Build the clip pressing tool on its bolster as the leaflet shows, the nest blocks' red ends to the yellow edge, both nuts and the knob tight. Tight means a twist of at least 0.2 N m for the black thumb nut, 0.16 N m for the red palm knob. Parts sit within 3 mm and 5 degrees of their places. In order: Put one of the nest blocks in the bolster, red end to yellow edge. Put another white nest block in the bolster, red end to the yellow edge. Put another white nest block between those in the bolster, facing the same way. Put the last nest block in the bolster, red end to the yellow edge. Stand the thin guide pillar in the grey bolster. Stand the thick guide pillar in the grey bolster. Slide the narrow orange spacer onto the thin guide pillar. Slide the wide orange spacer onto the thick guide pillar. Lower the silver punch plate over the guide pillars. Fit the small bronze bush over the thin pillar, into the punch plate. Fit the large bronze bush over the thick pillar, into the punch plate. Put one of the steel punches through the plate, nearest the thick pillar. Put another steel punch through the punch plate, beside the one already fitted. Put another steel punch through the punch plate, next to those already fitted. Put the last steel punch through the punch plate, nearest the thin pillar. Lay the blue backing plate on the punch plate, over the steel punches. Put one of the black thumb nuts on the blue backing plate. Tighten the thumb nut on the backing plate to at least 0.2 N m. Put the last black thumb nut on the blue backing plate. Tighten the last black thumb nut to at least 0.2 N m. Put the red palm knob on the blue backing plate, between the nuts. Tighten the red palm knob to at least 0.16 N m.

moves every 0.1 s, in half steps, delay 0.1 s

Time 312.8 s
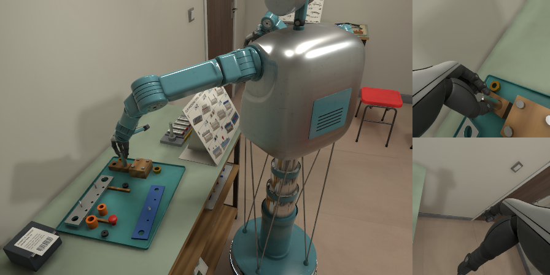C534 R555637651499600500450500586096t515488623i521606624m504606625e621636616 L404697521500600500576500435013t516470624i524444625m506440625e455599465

Lt501483495m500510496
hold
Li498507497
L499498498
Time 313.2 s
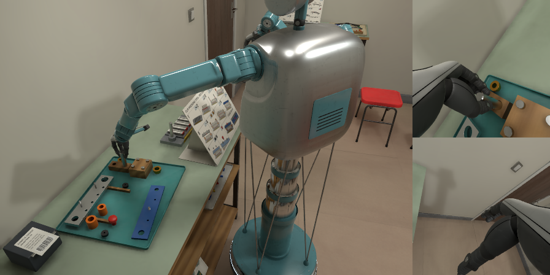C534 R555637651499600500450500586096t515488623i521606624m504606625e621636616 L404697521500600500576500435012t516469624i524444625m507440625e455599465

hold
hold
hold
L502494499
L503488500
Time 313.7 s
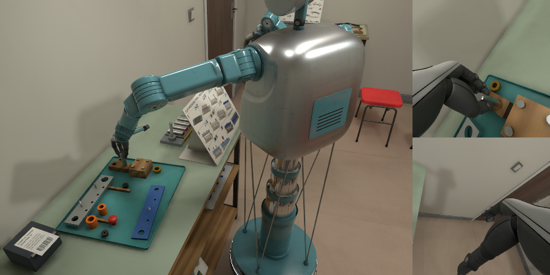C534 R555637651499600500450500586096t515488623i521606624m504606625e621636616 L404697520500600500576500435012t516469624i523443625m507440626e455599464

L501472502
L500460503
L501458504t501481493i499508497m499512495
L501460502t501482494m499511495
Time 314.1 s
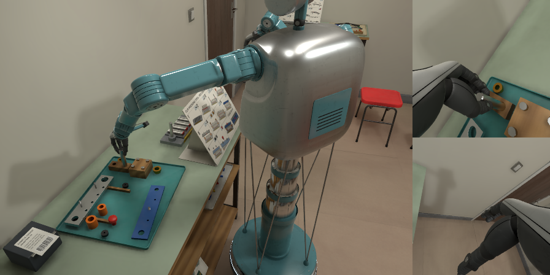C534 R555637651499600500450500586096t515488623i521606624m504606625e621636616 L404692521500600500576500435012t516469624i523443625m507440626e456596462

L500474500t501479493i498509497m499512495
Lt501477492i498510496m499514494
Lt501476491m499514493
hold
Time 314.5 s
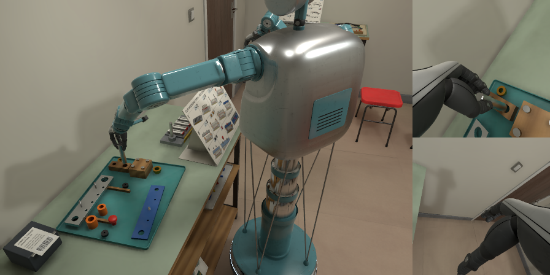C534 R555637651499600500450500586096t515488623i521606624m504606625e621636616 L404687521500600500576500435012t516468624i524444625m506440626e457594460

L504498505
L516494523500508500500
L533492545500516500500
L550492573500526500500
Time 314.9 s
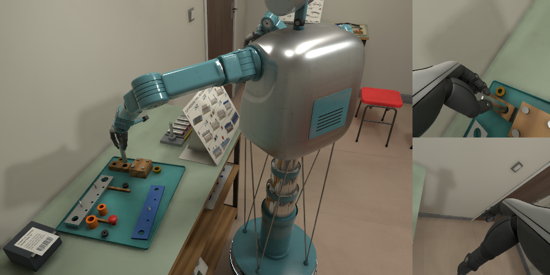C534 R555637651499600500450500586096t515488623i521606624m504606625e621636616 L405687523500600500575500433011t516468624i524444625m506440626e457595460

L561492592500532500500
L568490604501536502500
L572490606501536502500
L573492608500536500500
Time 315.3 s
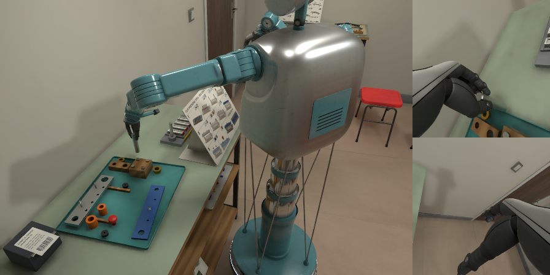C534 R555637651500600500450500586096t515488623i521606624m504606625e621636616 L418685541500600500558500419011t516468624i524444625m506440626e455597465

L573494608500538500500
L571492609500538500500
L570492607501536502500e485516575
L569494606501536502500
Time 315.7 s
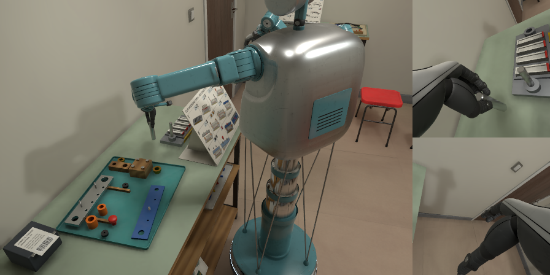C534 R555637651500600500450500586096t515488623i521606624m504606625e621636616 L433684564499600500533500406011t516468624i524445625m506440626e451603477

L568494604500536500500
L571496604500536500500
L570494607501536502500
L571496604501538502500
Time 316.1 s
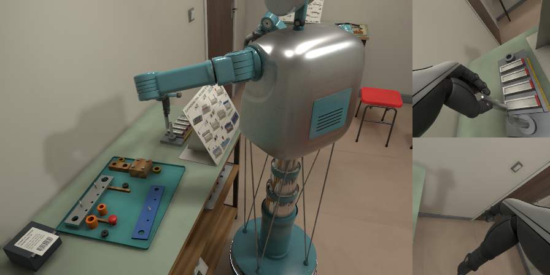C534 R555637651500600500450500586096t515488623i521606624m504606625e621636616 L448683587499600500507500400011t516468624i524445625m506440626e450606496

L569494603500536500500
L568498604500536500500
L565502601501534502500
L555506579500528503500
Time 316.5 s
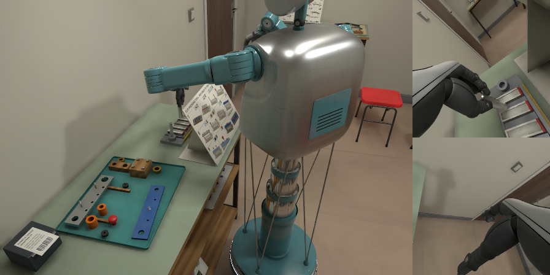C534 R555637651500600500450500586096t515488623i521606624m504606625e621636616 L463683609498600500480500402011t516468624i524445625m506440626e455611518

L539504553501520502500e533508563
L519502526e518502532
L504498509501502502500
L499500498
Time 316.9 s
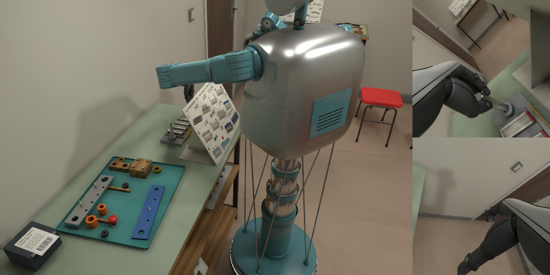C534 R555637651499600500450500586096t515488623i521606624m504606625e621636616 L472684622498600501465500406011t516468624i524445625m506440626e462613532

hold
L500500500
L500510500503500500500
L499520498
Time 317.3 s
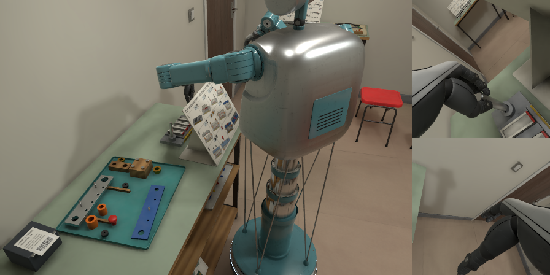C534 R555637651499600500450500586096t515488623i521606624m504606625e621636616 L472684622497600501465500406011t516468624i524445625m506440626e462613532

L497522500501500502500
L498520501
L501524502
L500526500
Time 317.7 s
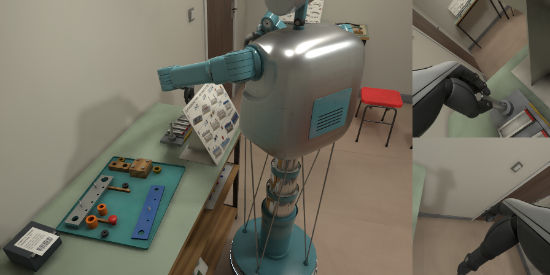C534 R555637651499600500450500586096t515488623i521606624m504606625e621636616 L471689622496600502465501406011t516468624i524445625m506440626e463616532

L500516500
hold
L500498500
hold
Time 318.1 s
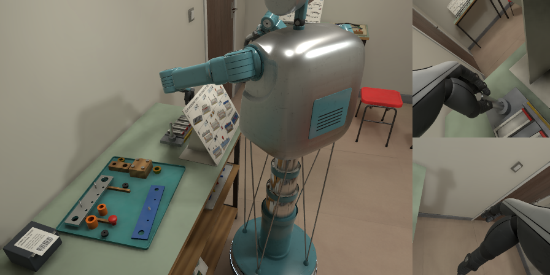C534 R555637651499600500450500586096t515488623i521606624m504606625e621636616 L471693622497600502465501406011t516468624i524445625m506440626e465618533

L500500500t501482494i498506498m499512495
Lt500494498i499502499m500504498
Lt500501500i500499500m500499500
Lt500501500m500499500
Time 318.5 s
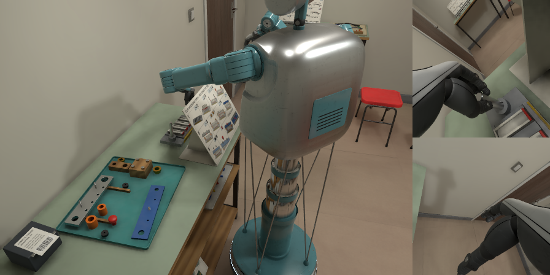C534 R555637651499600500450500586096t515488623i521606624m504606625e621636616 L471693622496600502465501406013t516469624i524444625m506439626e465619533

Lt500501500i500498500m500499500
Lt500502500i500498500m500498500
Lt500505500i500492500m500494499
Lt500511500i500486500m500489499
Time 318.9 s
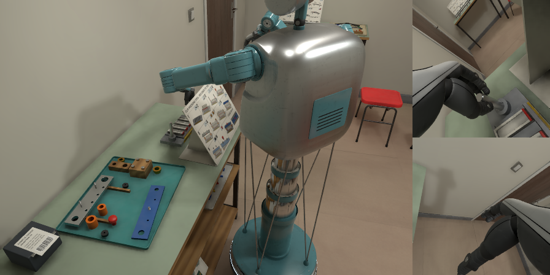C534 R555637651499600500450500586096t515488623i521606624m504606625e621636616 L471692622496600502465501406018t516471624i524441625m506437626e465618533

Lt500512500i500484500m500488499
Lt500507500
hold
hold
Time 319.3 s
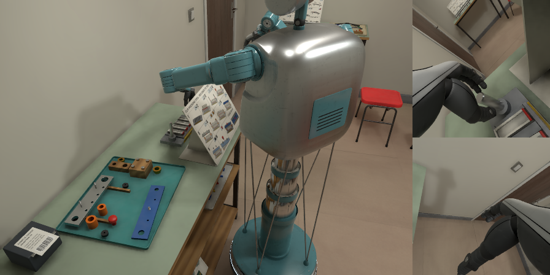C534 R555637651499600500450500586096t515488623i521606624m504606625e621636616 L471692622496600502465501406043t515482624i524425625m506424625e465618533

L500496500
L500472500
L497448492500498500500
L485440466500486500500
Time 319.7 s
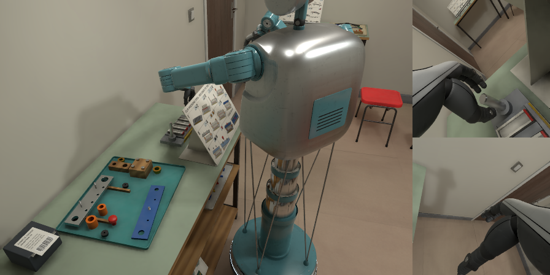C534 R555637651499600500450500586096t515488623i521606624m504606625e621636616 L471688622496600502465501406044t515483624i524424625m506424625e464617533

L470448435502474499500
L455464404500464497500e446456398
L450482386500456497500
L449490381500452497500
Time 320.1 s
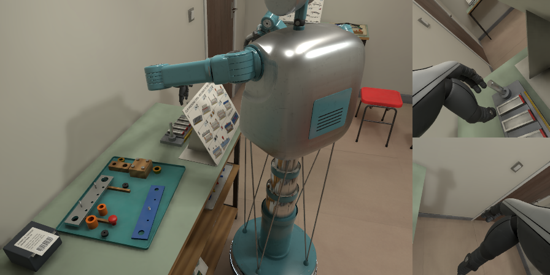C534 R555637651499600500450500586096t515488623i521606624m504606625e621636616 L462679603496600502490502401044t515483624i524424625m506424625e452607511

L449492381500452497500
L448496380500454497500
L445500379500454497500
L444500382500452497500
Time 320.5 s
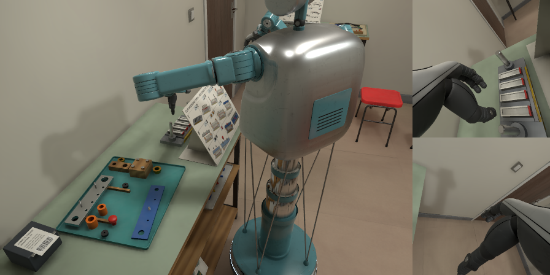C534 R555637651499600500450500586096t515488623i521606624m504606625e621636616 L453678581497600502521503402044t515483624i524424625m506424625e450605491

L444500382500452497500
L444502382499452498500
L444504382499454498500
L447510383499454498500
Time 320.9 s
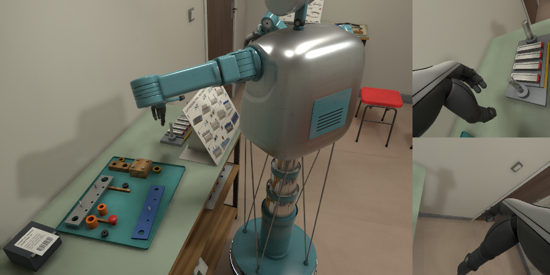C534 R555637651499600500450500586096t515488623i521606624m504606625e621636616 L441678555498600502554503416044t515483624i524424625m506424625e453599470

L448520384499454498500
L448528387500454497500
L447532385500454497500
L448534384499454498500
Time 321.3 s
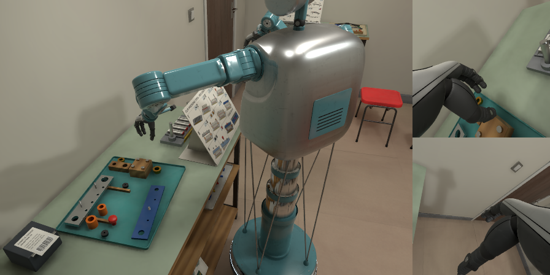C534 R555637651499600500450500586096t515488623i521606624m504606625e621636616 L429682530499600502579502438044t515483624i524424625m506424625e459592457

L450534383499454498500e517492473
L448534384500454500500
L445532387500454500500
L447532385497454500500
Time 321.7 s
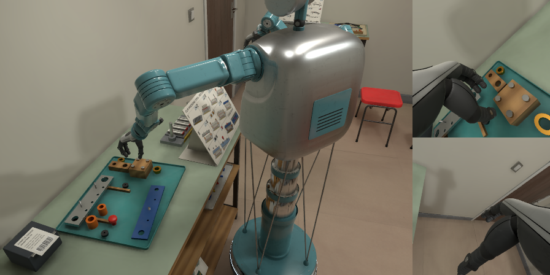C534 R555637651499600500450500586096t515488623i521606624m504606625e621637616 L417690502500600501596501473044t515483624i524424625m506424625e463589450

L451530388497454500500
L452530389500454500500
L450532390500454500500
L450532390499454498500
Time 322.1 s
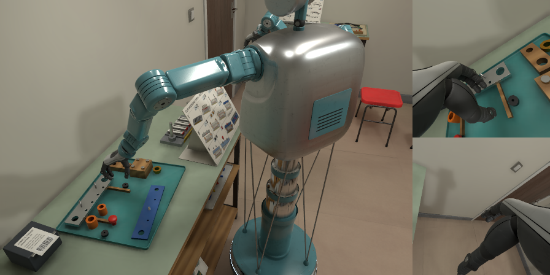C534 R555637651499600500450500586096t515488623i521606624m504606625e621636616 L407696481500600501600500502044t515483624i524424625m506424625e463590450

L452530392497458500500
L458524412498466501500
L470518438498476501500
L484508467498486501500
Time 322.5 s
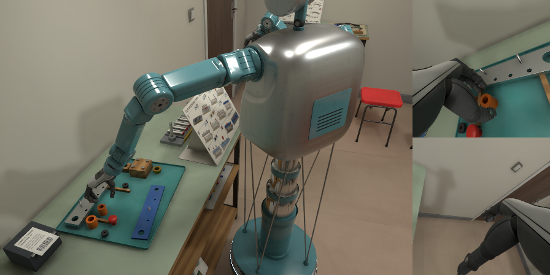C534 R555637651499600500450500586096t515488623i521606624m504606625e621637616 L398702460500600501595499530044t515483624i524424625m506424625e460594454

L495502489
hold
hold
hold
hold
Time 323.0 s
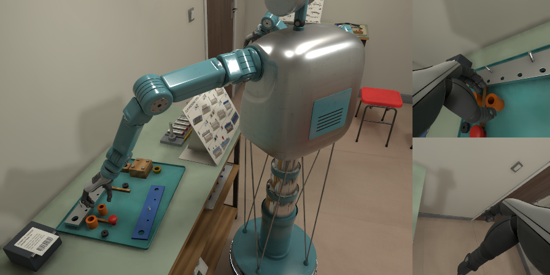C534 R555637651499600500450500586096t515488623i521606624m504606625e621636616 L396703458500600500594500534044t515483624i524424625m506424625e459595456

L500502503
hold
hold
hold
L500516497
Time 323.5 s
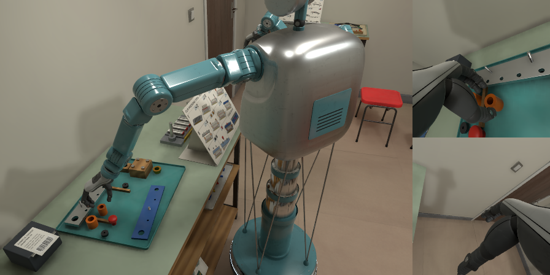C534 R555637651499600500450500586096t515488623i521606624m504606625e621636616 L396703458500600500594500534044t515483624i524424625m506424625e459595456

L499534496
L498540497
L499534498
L500520500
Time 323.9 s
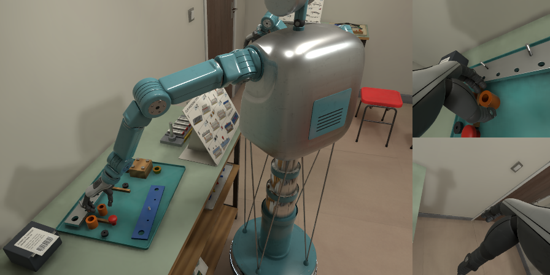C534 R555637651499600500450500586096t515488623i521606624m504606625e621636616 L396710457500600500594500534044t515483624i524424625m506424625e457601461

hold
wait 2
Lt500494500i500504500m500505500
hold
Lt500495500
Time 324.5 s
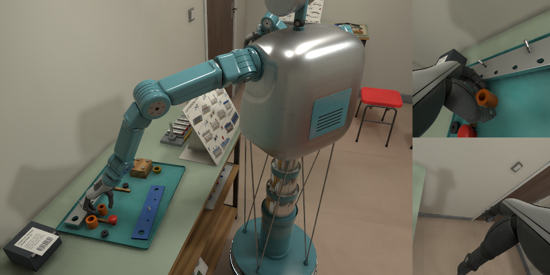C534 R555637651499600500450500586096t515488623i521606624m504606625e621636616 L396711457500600500594500534042t515482624i524425625m506425625e457602462

Lt500496500i500504500m500505500
Lt500496500
Li500504500m500504500
Lt500496500i500503500m500505500
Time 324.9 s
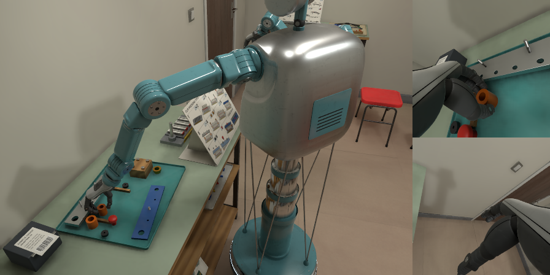C534 R555637651499600500450500586096t515488623i521606624m504606625e621636616 L396711457500600500594500534030t516475624i524430625m506431625e457602462

Lt500501500i500503500m501500500
Li500504501m500499500
Lt500494499i499501500m500503499
Lt501487497i499502499m499506498
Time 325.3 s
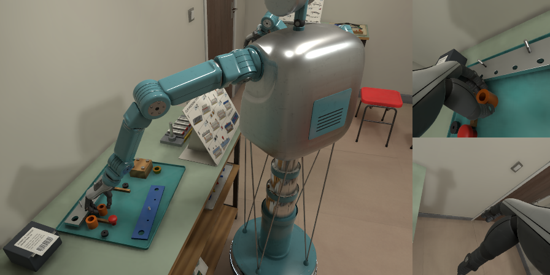C534 R555637651499600500450500586096t515488623i521606624m504606625e621636616 L396711457500600500594500534028t515476625i524433625m507432625e457602462

Lt501489498i499501499m500505499
Lt500490498i499503499
L500498500t500490498i499505499m500506498
L500494500t500489498i500506499m500507498
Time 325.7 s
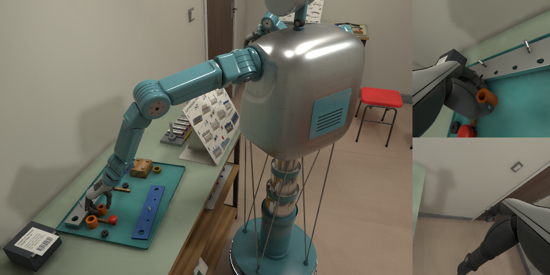C534 R555637651499600500450500586096t515488623i521606624m504606625e621636616 L396711457500600500594500534025t516473624i524432625m506433625e457602462

L498484501
L498474501t500488497
L500476500
hold
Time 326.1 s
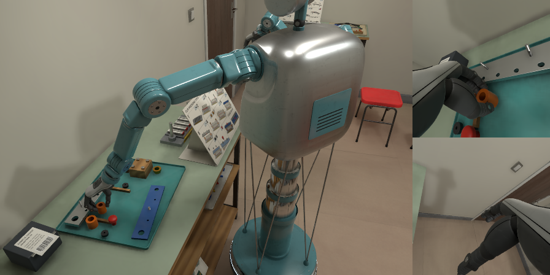C534 R555637651499600500450500586096t515488623i521606624m504606625e621636616 L396707457500600500594500534025t515473625i524433625m507433625e458598459

L500498500t501487496
Li499506498m499507497
hold
Lm500508497
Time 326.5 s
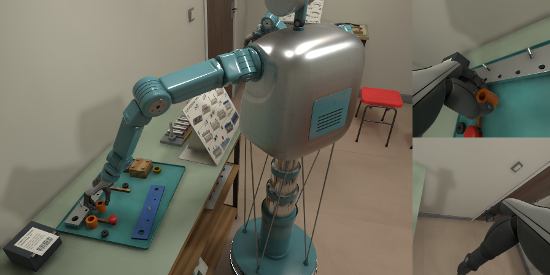C534 R555637651499600500450500586096t515488623i521606624m504606625e621636616 L396707457500600500594500534025t516473624i524433625m506433625e458598459

Lt501486497
L499498498
Lt501485496
hold
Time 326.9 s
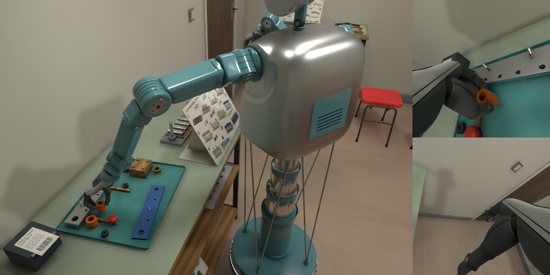C534 R555637651499600500450500586096t515488623i521606624m504606625e621636616 L396706457500600500594500534025t516473624i524433625m507434625e458598459

Li499506499
hold
L502500503
L512494526500506500500
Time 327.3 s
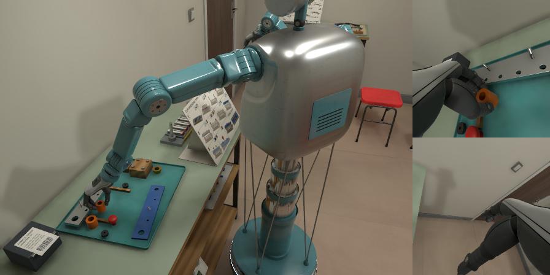C534 R555637651499600500450500586096t515488623i521606624m504606625e621636616 L396706457500600500594500534024t516473624i524433625m507434625e458598459

L524486554500514500500
L538478583500520500500
L549472605500526500500
L554470616502534499500
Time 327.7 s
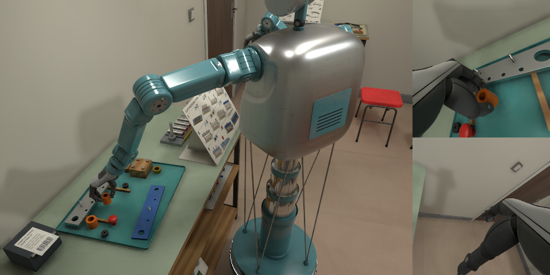C534 R555637651499600500450500586096t515488623i521606624m504606625e621636616 L401704468500600500597500526024t516473624i524433625m507434625e459595456

L554470616502540499500
L553470617500546500500
L554472616500552500500
L556472615502558499500
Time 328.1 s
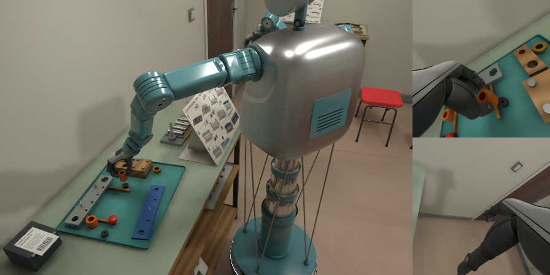C534 R555637651500600500450500586096t515488623i521606624m504606625e621636616 L412697493499600500600501497024t516473624i524433625m507434625e461592454

L556470612502566499500
L558470611500574500500
L557472609500578500500
L551476601500578500500
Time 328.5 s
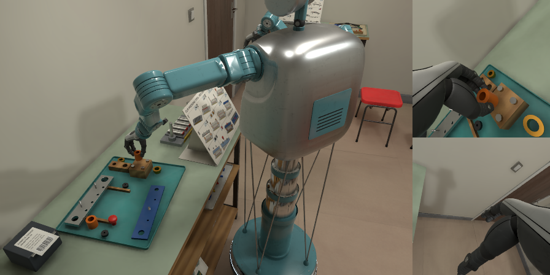C534 R555637651499600500450500586096t515488623i521606624m504606625e621636616 L424690517499600500587501451024t516473624i524433625m507434625e460591455

L545480593500576500500
L541482584502570499500
L536482573502564499500
L531484564501560502500
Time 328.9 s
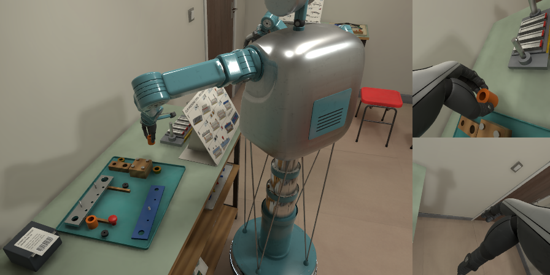C534 R555637651500600500450500586096t515488623i521606624m504606625e621636616 L435686538499600500548500412024t516472624i524433625m507434625e457594459

L530484562500558503500
L530484562498558501500
L532486561500562500500
L531486564500566500500
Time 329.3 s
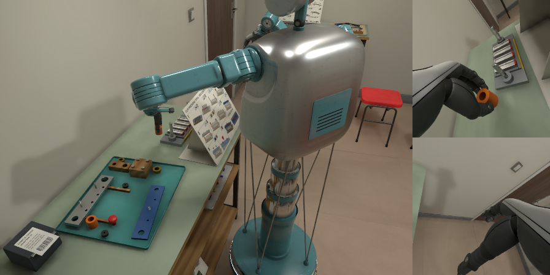C534 R555637651499600500450500586096t515488623i521606624m504606625e621636616 L441682551498600500507500400024t516472624i524433625m507434625e454599466

L533484573498576501500e482530574
L533482577500582500500e484532593
L530482565500570500500
L523486542500550500500
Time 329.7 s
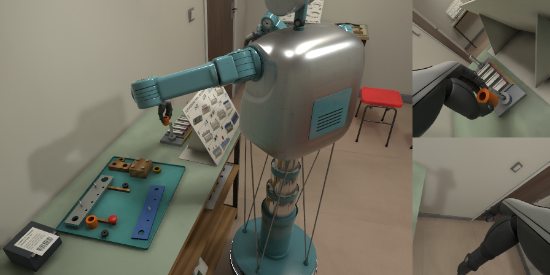C534 R555637651500600500450500586096t515488623i521606624m504606625e621636616 L448679566498600501454500411024t516472624i524433625m507434625e451605481

L511490519501526502500
L504498505
hold
hold
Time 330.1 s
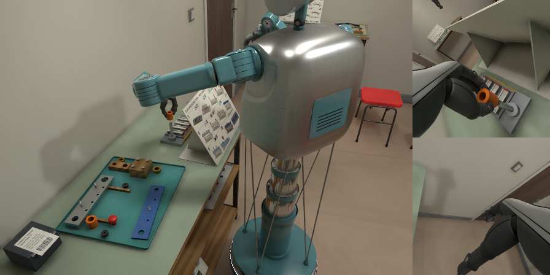C534 R555637651500600500450500586096t515488623i521606624m504606625e621636616 L451677572498600501435500424024t516472624i524433625m507434625e450608490

hold
L500502500
L500510500499500498500i499507498
L501520502
L501524502499500498500
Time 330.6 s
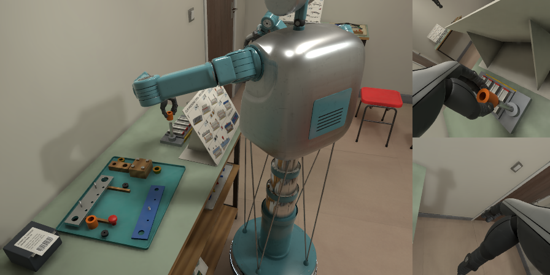C534 R555637651499600500450500586096t515488623i521606624m504606625e621636616 L451678572499600501435500424024t516472624i524433625m507434625e451608490

L501522502
L500520500
L500516500
L501510502
